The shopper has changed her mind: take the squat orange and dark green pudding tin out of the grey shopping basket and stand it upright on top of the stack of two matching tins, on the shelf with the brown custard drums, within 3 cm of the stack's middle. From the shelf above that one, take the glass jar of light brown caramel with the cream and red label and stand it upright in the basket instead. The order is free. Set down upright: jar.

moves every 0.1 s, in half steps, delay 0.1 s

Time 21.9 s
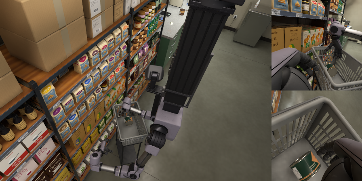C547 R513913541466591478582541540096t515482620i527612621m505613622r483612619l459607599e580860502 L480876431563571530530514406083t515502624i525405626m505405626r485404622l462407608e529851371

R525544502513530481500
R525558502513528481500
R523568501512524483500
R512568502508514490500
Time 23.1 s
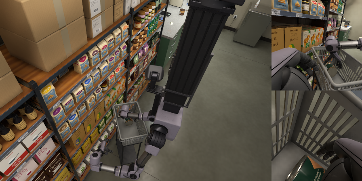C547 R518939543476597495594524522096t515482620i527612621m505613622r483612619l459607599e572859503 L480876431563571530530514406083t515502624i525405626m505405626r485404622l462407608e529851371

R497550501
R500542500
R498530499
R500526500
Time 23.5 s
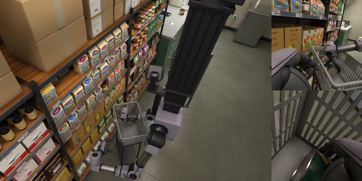C547 R518948543476597495594525522096t515482620i527612621m505613622r483612619l459607599e568857505 L480876431563571530530514406083t515502624i525405626m505405626r485404622l462407608e529851371

R500522500
R503514499
hold
R500500500
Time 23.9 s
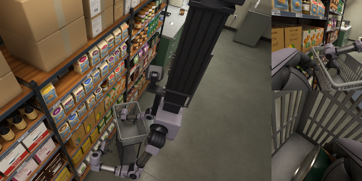C547 R518951543476597495594525522096t515482620i527612621m505613622r483612619l459607599e566857506 L480876431563571530530514406083t515502624i525405626m505405626r485404622l462407608e529851371

hold
Rt500502501i499495502m500492503
Rt501512505i499488504m500487502
Rt501510504i499488504m500487502
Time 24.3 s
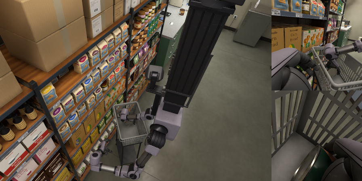C547 R518951543476597495594525522096t515484621i526607623m505606624r483612619l459607599e566857506 L480876431563571530530514406083t515502624i525405626m505405626r485404622l462407608e529851371

Rt502517505i499488503m500487501
Rt502514503i499487502m500489501
Rt502516503i499487502m500488500
Rt502521503i499487502m500487500
Rt502525503i499487502
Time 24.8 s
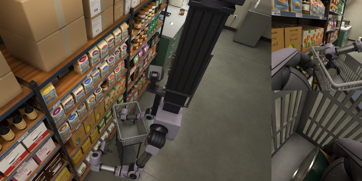C547 R518951543476597495594525522091t517493624i525599625m505598625r483612619l459607599e566857506 L480876431563571530530514406083t515502624i525405626m505405626r485404622l462407608e529851371

Rm500489500
hold
Ri499486502m500488500
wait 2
R502488501
R502470501
R500448500
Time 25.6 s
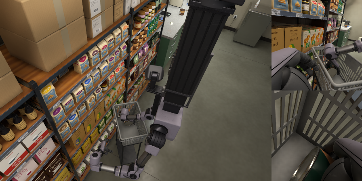C547 R518949543476597495594525522092t517492624i525600625m505599625r483612619l459607599e568858505 L480876431563571530530514406083t515502624i525405626m505405626r485404622l462407608e529851371

R500426500
R500410500
R497398501 L500500500
R488402504499492508500
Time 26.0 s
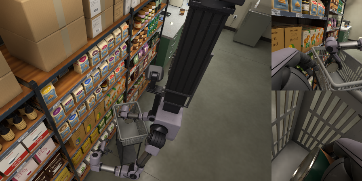C547 R518933543476597495594525522092t517492624i525600625m505599625r483612619l459607599e575859502 L480876431563571530530514406083t515502624i525405626m505405626r485404622l462407608e529851371

R479408508500482519500
R477428507500478525500
R477440507501476528500
R477450507501474528500
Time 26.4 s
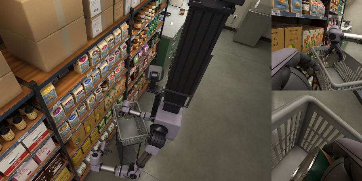C547 R514915544463592491586538533092t517492624i525600625m505599625r483612619l459607599e581860499 L480876431563571530530514406083t515502624i525405626m505405626r485404622l462407608e529851371

R477456505503474528500
R477460505503476528500
R478462503503476528500
R479462501504474527500
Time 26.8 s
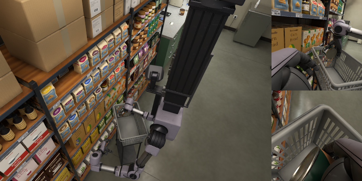C547 R508905545447583484569554549092t517493624i525600625m505599625r483612619l459607599e588860499 L480876431563571530530514406083t515502624i525405626m505405626r485404622l462407608e529851371

R479462499504474527500
R477462499505474529500
R476464496505476529500
R475466494506476527500
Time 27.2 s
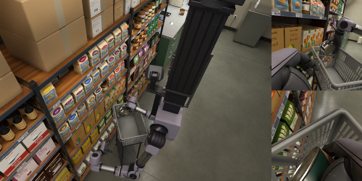C547 R503897544434571475545563563092t517493624i525600625m505599625r483612619l459607599e594861499 L480876431563571530530514406083t515502624i525405626m505405626r485404622l462407608e529851371

R471468493506474527500
R470468490508474528500
R473470487507476530500
R472470482507476530500
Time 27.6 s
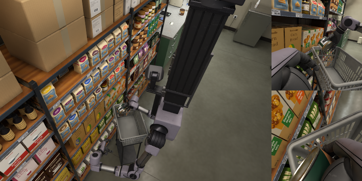C547 R496890542427559465519566572092t517493624i525600625m505599625r483612619l459607599e598860500 L480876431563571530530514406083t515502624i525405626m505405626r485404622l462407608e529851371

R473470481507476530500
R471472480508478528500
R471472478509478530500
R472472476509480530500
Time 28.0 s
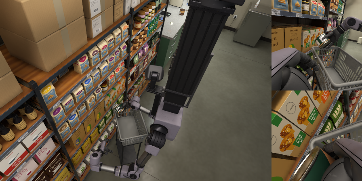C547 R490883537423545455492563577092t517493624i525600625m505599625r483612619l459607599e601860499 L480876431563571530530514406083t515502624i525405626m505405626r485404622l462407608e529851371

R473472474509480530500
R473472472509480530500
R475472473509482530500
R480476477508486526500
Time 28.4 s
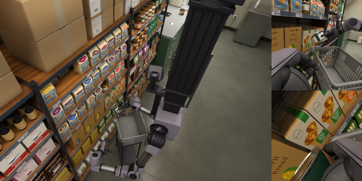C547 R484877531422531446466552578092t517493624i525600625m505599625r483612619l459607599e602860498 L480876431563571530530514406083t515502624i525405626m505405626r485404622l462407608e529851371

R485484482506490519500
R490490491503496511500
hold
R500498500500500500500
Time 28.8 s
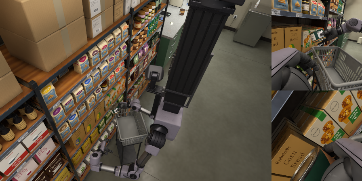C547 R481873527421523443456544578092t517493624i525600625m505599625r483612619l459607599e602860497 L480876431563571530530514406083t515502624i525405626m505405626r485404622l462407608e529851371

hold
B500499499
B500494495
B500484487
B501472478
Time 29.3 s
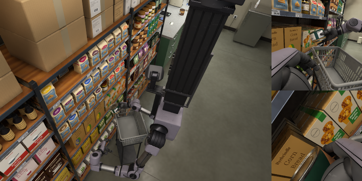C547 R482873528421523443457545578092t517493624i525600625m505599625r483612619l459607599e603860497 L480876432563571530529514405083t515502624i525405626m505405626r485404622l462407608e529851372

B501461469
B500451462
B499443456
B499438451
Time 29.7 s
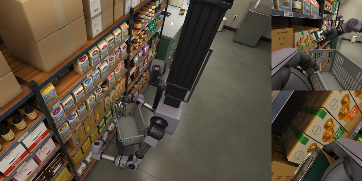C547 R496873556416523451465545582092t517493624i525600625m505599625r483612619l459607599e616860516 L484876461566571523519514403083t515502624i525405626m505405626r485404622l462407608e527851401

B500436449
B499433447
B499435448
B499438450
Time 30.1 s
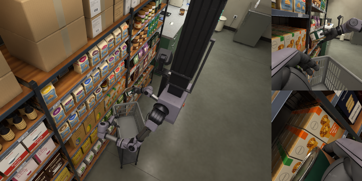C547 R523873596409523465478544587092t517493624i525600625m505599625r483612619l459607599e635860537 L497876503569571513504514401083t515502624i525405626m505405626r485404622l462407608e530851437

B500445456
B500451460
B500459467
B500470476
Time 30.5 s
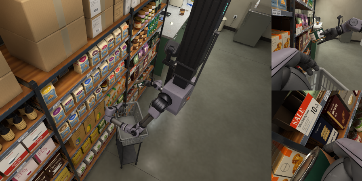C547 R551873625406523477489544589092t517493624i525600625m505599625r483612619l459607599e652860551 L513876537570571504491514401083t515502624i525405626m505405626r485404622l462407608e536851465

B500481485
hold
hold
hold
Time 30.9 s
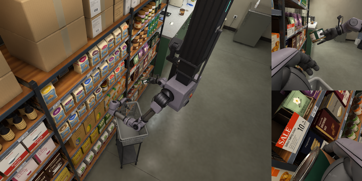C547 R560873633405523481493544589092t517493624i525600625m505599625r483612619l459607599e656860554 L518876546570571501487514402083t515502624i525405626m505405626r485404622l462407608e538851470

hold
hold
hold
hold
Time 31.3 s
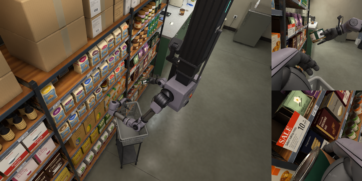C547 R559873632405523481493544589092t517493624i525600625m505599625r483612619l459607599e656860554 L518876545570571501488514402083t515502624i525405626m505405626r485404622l462407608e537851470

R495484509509500505500
R487468519517500512500
R483454526524500516500
R482446530528500518500
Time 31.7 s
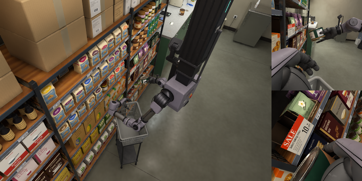C547 R557869635404519482490536593092t517493624i525600625m505599625r483612619l459607599e656860556 L518876545570571501488514402083t515502624i525405626m505405626r485404622l462407608e537851470

R482438534529500520500
R481434540527502519500
R477428545525502519500
R471420551523500518500
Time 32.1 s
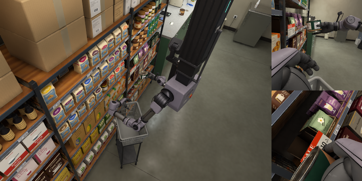C547 R553855643401509486487514598092t517493624i525600625m505599625r483612619l459607599e653861563 L518876545570571501488514402083t515502624i525405626m505405626r485404622l462407608e538851470

R473418556518498514500
R477418558513496511500
R481420559508496507500
R484420560503498503500
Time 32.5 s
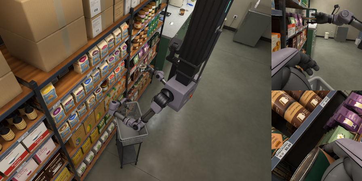C547 R547837655401501484484500599092t517493624i525600625m505599625r483612619l459607599e649859580 L518876545570571501488514402083t515502624i525405626m505405626r485404622l462407608e537851470

R490416562499498502500
R498416563
R505418561
R513418557500502500500
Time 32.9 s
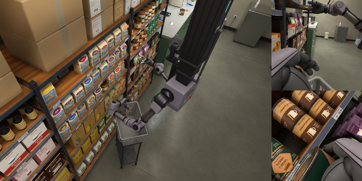C547 R546820668402500483483500598092t517493624i525600625m505599625r483612619l459607599e647854598 L518876545570571501488514402083t515502624i525405626m505405626r485404622l462407608e537851470

R518416554500504500500
R521420551500506500500
R520434540500506500500
R518450529
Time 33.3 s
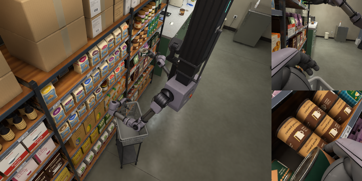C547 R549805679401500485485500599092t517493624i525600625m505599625r483612619l459607599e649848610 L518876545570571501488514402083t515502624i525405626m505405626r485404622l462407608e537851470

R510472516
R503490505500502500500
hold
hold
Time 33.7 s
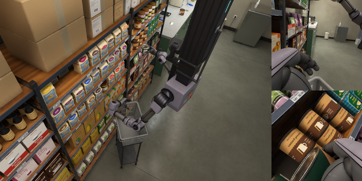C547 R552798683401500487487500599092t517493624i525600625m505599625r483612619l459607599e650845615 L518876545570571501488514402083t515502624i525405626m505405626r485404622l462407608e537851470

R488470498502500501500
R475440494503500503500
R463414490
R459408489501500503500
